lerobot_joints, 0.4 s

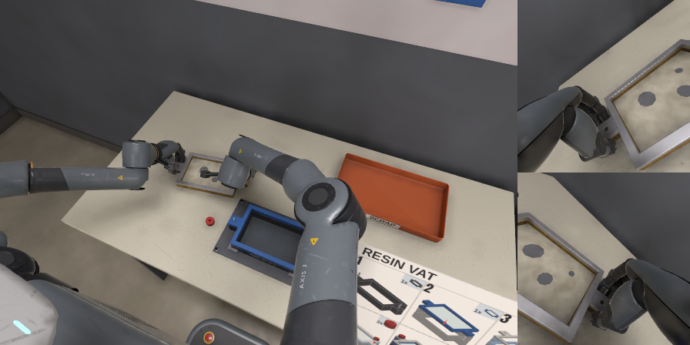R joints 88 14 -106 61 -118 44 -101, 601 107 887, 0 0 -100, 99 16 0, 31, tips 17 22 124, 26 70 125, 6 70 125, -13 40 67. L joints 36 79 -73 107 25 -40 82, 564 345 888, 0 0 -100, -99 -16 0, 32, tips 17 -23 124, 26 -71 125, 6 -70 125, -13 -40 67. Torso joints 748. Base. Camera 156 -164 1699, 50 24 -83, 39 -92 -3
{"right_j1.pos": 88.4, "right_j2.pos": 13.5, "right_j3.pos": -105.9, "right_j4.pos": 60.6, "right_j5.pos": -117.7, "right_j6.pos": 43.6, "right_j7.pos": -101.4, "right_grip.pos": 33, "right_thumb_x.pos": 17.0, "right_thumb_y.pos": 22.4, "right_thumb_z.pos": 123.7, "right_index_x.pos": 25.6, "right_index_y.pos": 70.2, "right_index_z.pos": 125.3, "right_middle_x.pos": 5.6, "right_middle_y.pos": 70.2, "right_middle_z.pos": 125.1, "right_ring_x.pos": -13.1, "right_ring_y.pos": 40.1, "right_ring_z.pos": 66.8, "left_j1.pos": 36.2, "left_j2.pos": 78.8, "left_j3.pos": -72.9, "left_j4.pos": 106.5, "left_j5.pos": 24.5, "left_j6.pos": -40.0, "left_j7.pos": 82.1, "left_grip.pos": 33, "left_thumb_x.pos": 17.0, "left_thumb_y.pos": -22.5, "left_thumb_z.pos": 123.5, "left_index_x.pos": 25.7, "left_index_y.pos": -70.7, "left_index_z.pos": 124.7, "left_middle_x.pos": 5.6, "left_middle_y.pos": -70.4, "left_middle_z.pos": 124.8, "left_ring_x.pos": -13.1, "left_ring_y.pos": -40.0, "left_ring_z.pos": 66.7, "t1.pos": 747.5, "forward.pos": 0.0, "left.pos": 0.0, "turn_left.pos": 0.0}

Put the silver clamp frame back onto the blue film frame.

{"right_j1.pos": 88.4, "right_j2.pos": 13.2, "right_j3.pos": -105.8, "right_j4.pos": 60.2, "right_j5.pos": -117.7, "right_j6.pos": 44.1, "right_j7.pos": -100.7, "right_grip.pos": 12, "right_thumb_x.pos": 17.7, "right_thumb_y.pos": 33.1, "right_thumb_z.pos": 121.4, "right_index_x.pos": 25.3, "right_index_y.pos": 62.4, "right_index_z.pos": 123.3, "right_middle_x.pos": 5.6, "right_middle_y.pos": 63.5, "right_middle_z.pos": 123.4, "right_ring_x.pos": -13.1, "right_ring_y.pos": 40.1, "right_ring_z.pos": 64.8, "left_j1.pos": 36.3, "left_j2.pos": 79.0, "left_j3.pos": -73.0, "left_j4.pos": 106.5, "left_j5.pos": 24.6, "left_j6.pos": -39.2, "left_j7.pos": 81.4, "left_grip.pos": 13, "left_thumb_x.pos": 17.5, "left_thumb_y.pos": -31.6, "left_thumb_z.pos": 121.6, "left_index_x.pos": 25.3, "left_index_y.pos": -65.1, "left_index_z.pos": 123.7, "left_middle_x.pos": 5.6, "left_middle_y.pos": -64.2, "left_middle_z.pos": 123.1, "left_ring_x.pos": -13.1, "left_ring_y.pos": -40.0, "left_ring_z.pos": 64.7, "t1.pos": 747.5, "forward.pos": 0.0, "left.pos": 0.0, "turn_left.pos": 0.0}
